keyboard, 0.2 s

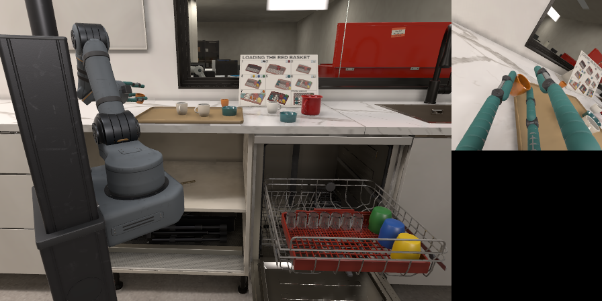R -397 160 1273, 34 12 93, 29 -96 2, 48. Base. Camera 958, 0 33 94, 100 0 0

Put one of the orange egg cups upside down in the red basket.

> d18 r5 s7 i3 e3 j19 x39
